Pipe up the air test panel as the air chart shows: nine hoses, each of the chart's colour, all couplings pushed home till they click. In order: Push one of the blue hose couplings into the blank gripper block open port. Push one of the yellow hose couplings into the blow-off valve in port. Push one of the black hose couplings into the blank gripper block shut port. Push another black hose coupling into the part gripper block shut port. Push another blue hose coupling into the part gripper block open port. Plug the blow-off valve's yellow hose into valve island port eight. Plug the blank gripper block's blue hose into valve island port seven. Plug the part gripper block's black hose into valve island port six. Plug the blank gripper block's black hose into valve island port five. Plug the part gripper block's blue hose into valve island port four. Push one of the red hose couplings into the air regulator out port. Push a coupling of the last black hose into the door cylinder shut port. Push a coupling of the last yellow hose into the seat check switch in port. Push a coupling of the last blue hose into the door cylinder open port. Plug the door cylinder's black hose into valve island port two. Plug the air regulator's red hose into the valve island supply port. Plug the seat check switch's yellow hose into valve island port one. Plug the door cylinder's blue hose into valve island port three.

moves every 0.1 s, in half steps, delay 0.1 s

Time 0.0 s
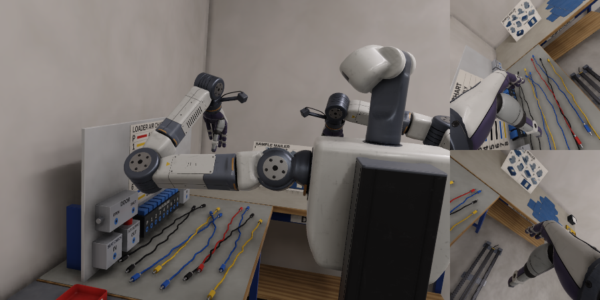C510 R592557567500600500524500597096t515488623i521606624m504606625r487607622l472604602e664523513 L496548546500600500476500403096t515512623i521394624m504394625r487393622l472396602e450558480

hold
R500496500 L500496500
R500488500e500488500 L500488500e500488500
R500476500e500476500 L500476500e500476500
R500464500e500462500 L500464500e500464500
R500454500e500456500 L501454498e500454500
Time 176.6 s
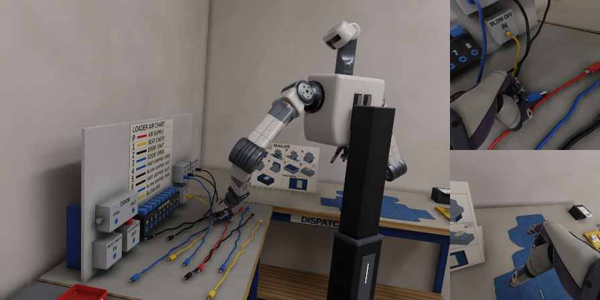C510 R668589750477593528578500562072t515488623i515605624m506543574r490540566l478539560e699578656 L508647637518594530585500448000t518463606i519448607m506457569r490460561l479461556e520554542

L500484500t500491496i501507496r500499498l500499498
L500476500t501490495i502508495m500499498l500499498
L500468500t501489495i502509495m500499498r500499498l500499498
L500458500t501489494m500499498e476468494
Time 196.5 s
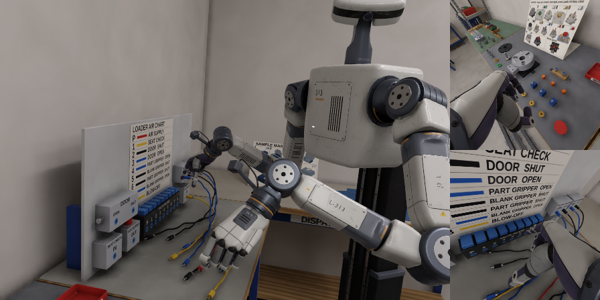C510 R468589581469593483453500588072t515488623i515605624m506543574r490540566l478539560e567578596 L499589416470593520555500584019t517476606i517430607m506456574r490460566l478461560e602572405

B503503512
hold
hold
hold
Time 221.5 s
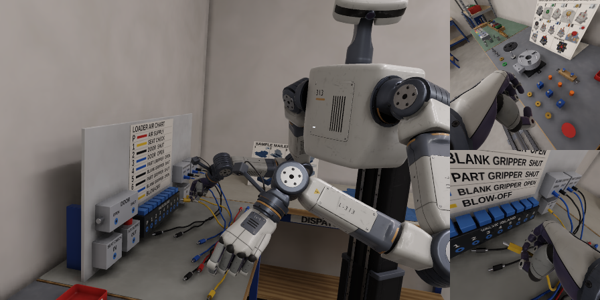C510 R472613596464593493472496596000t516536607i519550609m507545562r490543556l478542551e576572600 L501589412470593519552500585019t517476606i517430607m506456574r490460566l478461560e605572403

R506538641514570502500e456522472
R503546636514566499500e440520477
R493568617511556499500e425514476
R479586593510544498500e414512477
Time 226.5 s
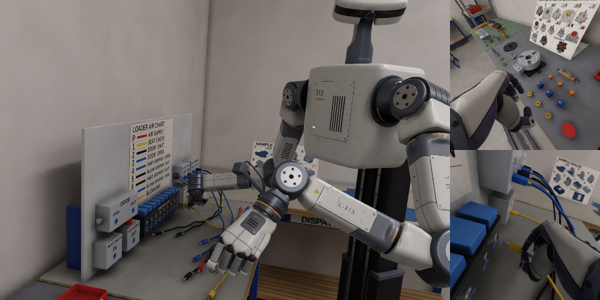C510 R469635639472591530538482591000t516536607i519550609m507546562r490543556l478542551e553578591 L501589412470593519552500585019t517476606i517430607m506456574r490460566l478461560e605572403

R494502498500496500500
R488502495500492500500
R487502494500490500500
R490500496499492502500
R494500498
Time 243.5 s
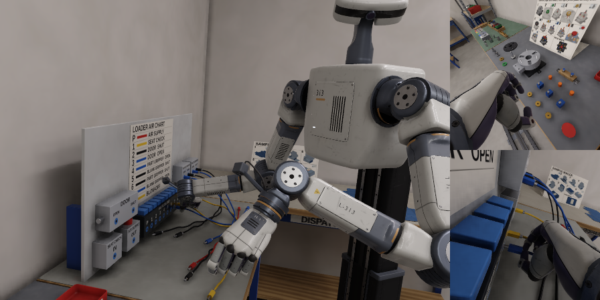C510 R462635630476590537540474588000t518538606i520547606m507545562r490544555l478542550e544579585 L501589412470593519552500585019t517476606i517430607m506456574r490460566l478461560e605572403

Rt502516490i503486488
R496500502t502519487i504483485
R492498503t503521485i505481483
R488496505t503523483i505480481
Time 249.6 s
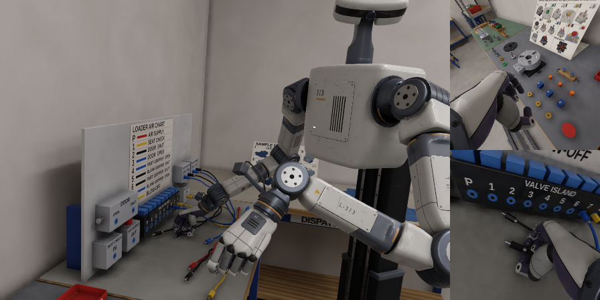C510 R465647586480593470417500555007t518530606i518562607m506544574r490540566l479539559e565564612 L501589412470593519552500585019t517476606i517430607m506456574r490460566l478461560e605572403

Rt502519491i504482490m500500497r500500497l501500497
Rt502519490i503484490m500500497r500500497l501501498
R501498498t501514493i502487494m500500497l501501498
Rt501510495i502490496m500500497r500500497l500500498
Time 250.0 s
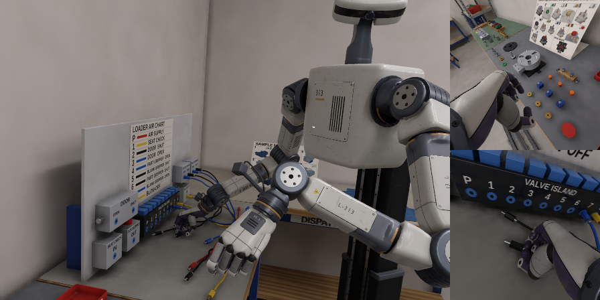C510 R465648587480593470417500555000t519540603i520552603m506544569r490540562l479540556e565565612 L501589412470593519552500585019t517476606i517430607m506456574r490460566l478461560e605572403

Rt500506498i501493499m500500497l500500498
Rt500507497i501492498m500500497r500501497l500500498
Rt501509496m500500497r500501497l500501498
Rt501511494i501490495m500500497l500501498
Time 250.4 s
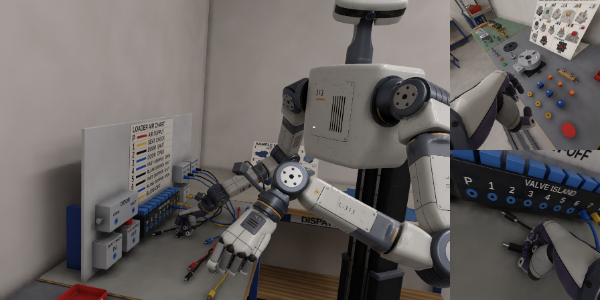C510 R465647586480593470417500555000t518539605i520552606m506544566r490540559l479540554e565565612 L501589412470593519552500585019t517476606i517430607m506456574r490460566l478461560e605572403

R501500498t501514492i501488493m500501498r500501498
Rt502517490i502485491l500501499
R498496499t502516490i503486491m500501499l500501499
R497490500t501512493i502489494m500501499r499501499l500501499
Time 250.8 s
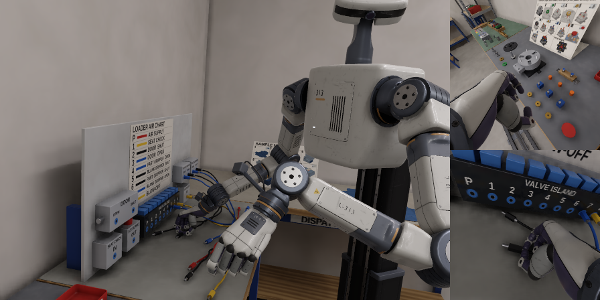C510 R465647586480593470417500555000t518539606i519551606m506544563r490542556l478542551e565564612 L501589412470593519552500585019t517476606i517430607m506456574r490460566l478461560e605572403

R497480500t501511494i502490495
R499472502r500501499
R500462500t501512493e497476524
R498452499r500501500
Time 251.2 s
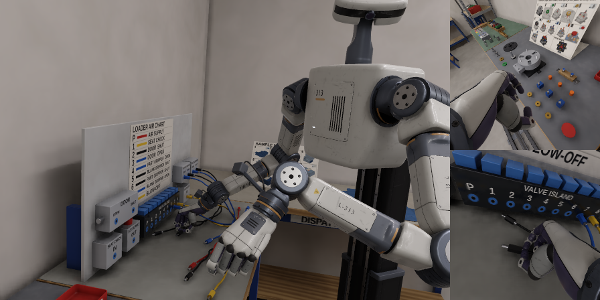C510 R465644586480593470417500555000t518539606i519551607m506545562r490543556l478542551e565563614 L501589412470593519552500585019t517476606i517430607m506456574r490460566l478461560e605572403

R500456497
R498476499
R500494500
hold
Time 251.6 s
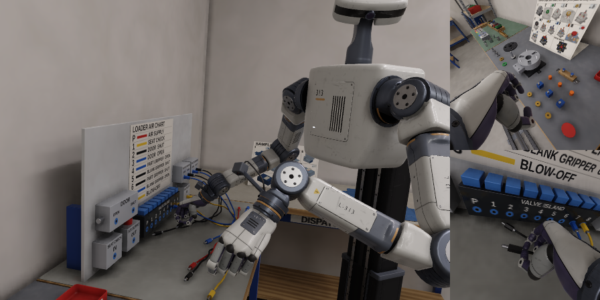C510 R465636586480593470417500555000t518539606i519551607m506545562r490543556l478542551e565559618 L501589412470593519552500585019t517476606i517430607m506456574r490460566l478461560e605572403

hold
R503472505500508500500
R507446514502520501500
R514444526505538504500
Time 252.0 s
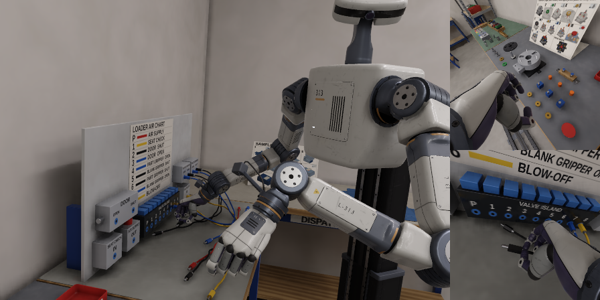C510 R465633587479593471419500558000t518539606i519551607m506545562r490543556l478542551e566558618 L501589412470593519552500585019t517476606i517430607m506456574r490460566l478461560e605572403

R521466537508554507500t502515491i503488492m500500501e551544451
R524478542509566508500t502518489i503486490e544558432
R523482544512568508500t503520487i504484488e531560426
R521486545513570506500t503521484i504482486e514558424
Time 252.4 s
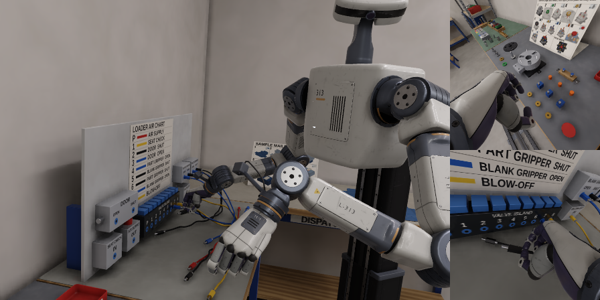C510 R469625596465593489451492587000t518540606i519551607m506545563r490543556l478542551e576567607 L501589412470593519552500585019t517476606i517430607m506456574r490460566l478461560e605572403

R517488547512568505500t504523482i505480484
R509490550513568503500t505524482i505479483
R502494552514568502500
R495498551514568502500t507524482i505479482e432538438
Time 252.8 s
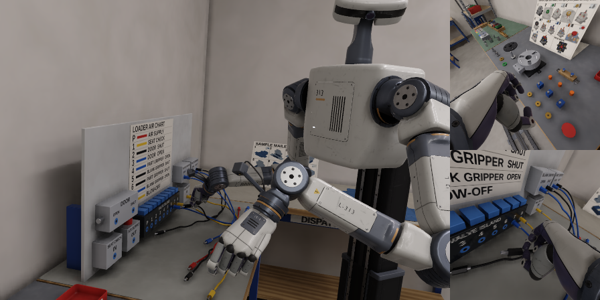C510 R472623606462592511490484598000t514540606i519551607m506545563r490543556l478542551e575575597 L501589412470593519552500585019t517476606i517430607m506456574r490460566l478461560e605572403

R489506552513568501500e417528446
R475534550513562498500
R463562545511550496500t507523483i505479483
R464566529507530498500
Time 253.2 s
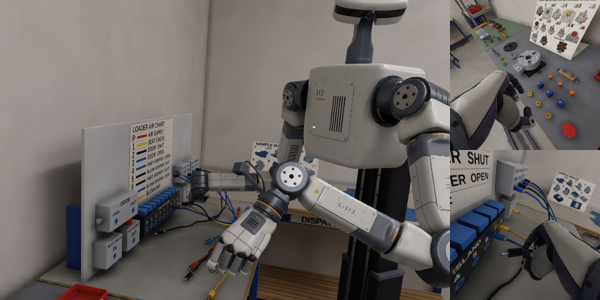C510 R469627617472590533532476592000t513540606i519551608m506545563r490543556l478542551e559581585 L501589412470593519552500585019t517476606i517430607m506456574r490460566l478461560e605572403

R471548517t508524482i505479482
R486524507i506478480
Ri506478479
R500500500t508522485i505480483m500500499
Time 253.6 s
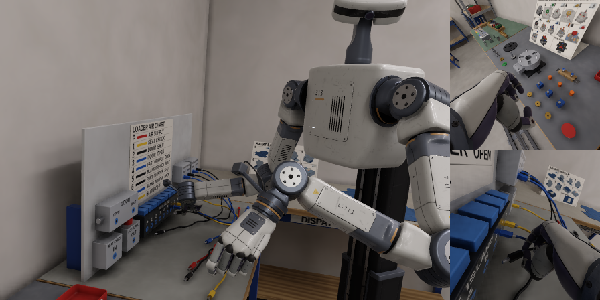C510 R464635620476590537540474588000t513541606i519550608m506545563r490543556l478542551e547581580 L501589412470593519552500585019t517476606i517430607m506456574r490460566l478461560e605572403

Rt507518489i504484487m500500498r500501499l500500499
Rt507514492i503487490
Rt507514493i503488491r500500499
Rm500500501l500500501
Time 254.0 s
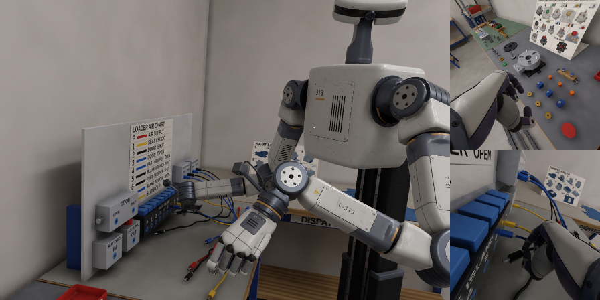C510 R464635620476590537540474588000t512540606i519550609m506545561r490544555l478542550e547581580 L501589412470593519552500585019t517476606i517430607m506456574r490460566l478461560e605572403

Rr500499501
hold
hold
hold
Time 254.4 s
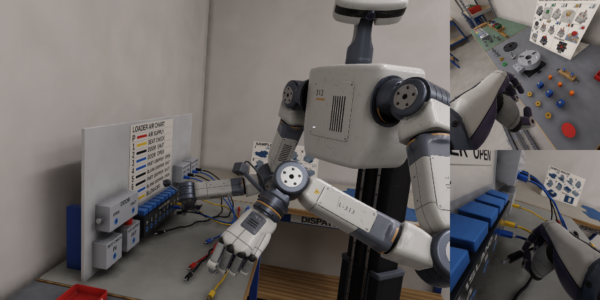C510 R464635620476590537540474588000t512540606i519550609m506545562r490543556l477542551e547581580 L501589412470593519552500585019t517476606i517430607m506456574r490460566l478461560e605572403

hold
hold
hold
hold
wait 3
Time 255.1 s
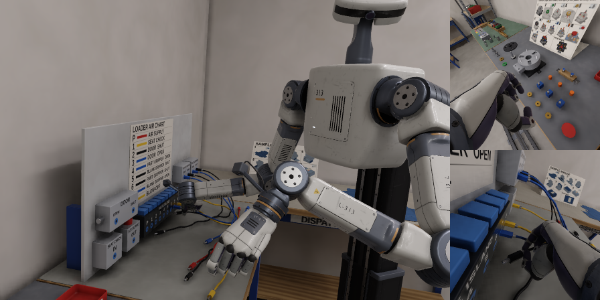C510 R464635620476590537540474588000t512540606i519550609m506545562r490543556l477542551e547581580 L501589412470593519552500585019t517476606i517430607m506456574r490460566l478461560e605572403

hold
hold
hold
hold
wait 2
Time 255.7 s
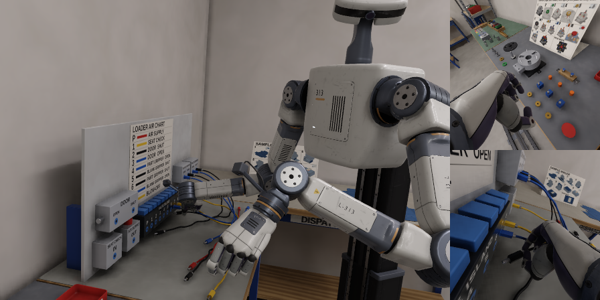C510 R464635620476590537540474588000t512540606i519550609m506545562r490543556l477542551e547581580 L501589412470593519552500585019t517476606i517430607m506456574r490460566l478461560e605572403

hold
hold
hold
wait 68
R504500490497484500500
